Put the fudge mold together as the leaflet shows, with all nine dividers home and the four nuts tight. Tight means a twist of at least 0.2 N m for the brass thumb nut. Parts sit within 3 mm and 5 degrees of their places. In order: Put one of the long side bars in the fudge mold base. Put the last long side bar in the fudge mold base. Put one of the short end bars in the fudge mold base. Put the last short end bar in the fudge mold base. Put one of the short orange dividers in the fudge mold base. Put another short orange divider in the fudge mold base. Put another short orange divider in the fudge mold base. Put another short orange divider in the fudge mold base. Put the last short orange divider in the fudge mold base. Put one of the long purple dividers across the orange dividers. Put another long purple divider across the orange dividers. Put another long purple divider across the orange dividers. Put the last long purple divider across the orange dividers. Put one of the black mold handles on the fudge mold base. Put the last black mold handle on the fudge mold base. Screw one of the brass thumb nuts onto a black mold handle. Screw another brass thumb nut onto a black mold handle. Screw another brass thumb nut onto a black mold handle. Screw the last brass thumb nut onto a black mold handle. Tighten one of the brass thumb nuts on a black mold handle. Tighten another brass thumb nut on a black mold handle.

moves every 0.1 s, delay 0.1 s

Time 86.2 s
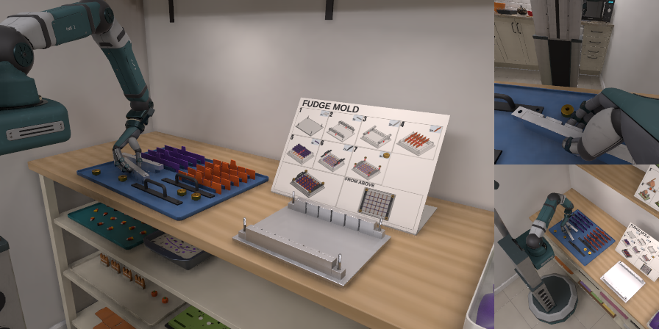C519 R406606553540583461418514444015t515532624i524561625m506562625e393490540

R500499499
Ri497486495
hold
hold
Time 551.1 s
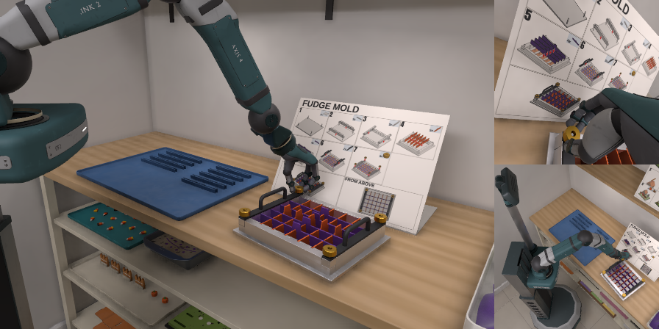C519 R534598491497599512596500528019t511528624i525561625m506564625e463475451

R500501500494490498500t500497499i500504500m500504500
R500501501487481495500
R499501502485476493500m500501500
R498500502485475491500t501499500i500502500m500499500
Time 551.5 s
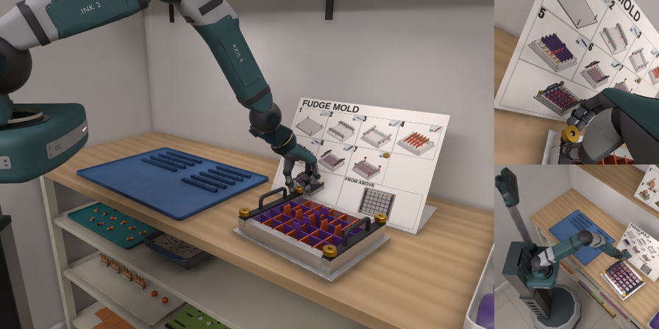C519 R534599491500600500590500545026t511525623i525565625m507568625e463475452

R497500502485475489500t502501501i499501500
R497500502487477489500t504503501i498495500m500495500
R498500501492485493500t503504501
R499499500497494497500t502505500i499495500m500495500
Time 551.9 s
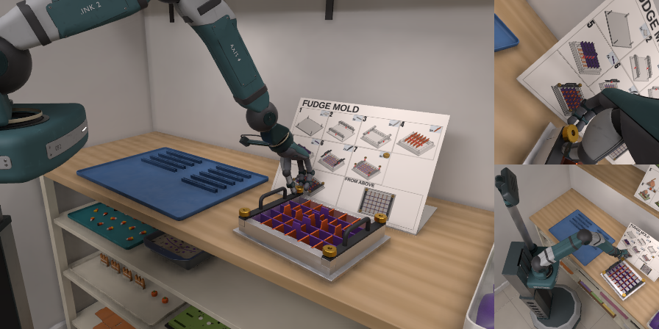C519 R534599491518597483570500572023t514526624i524565626m507565625e462475453

Rt501501500i500498500m500499500
R500500500t502515496i499491497m499494497
R500501500t503530489i497484494m499487494
Rt505539481i496479491m499482490
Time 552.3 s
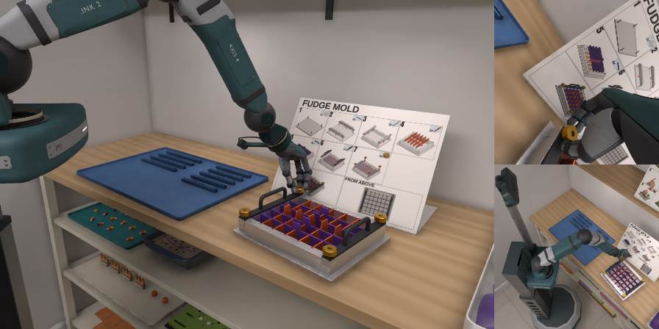C519 R534599491520596482568500573020t515528624i524563626m506563625e462475454

Rt505538482m499483492
Rt504533486i497482493m499485493
R500499500501501501500t503528490i498484495m499487495
R501499499503506504500
R502499498506512506500
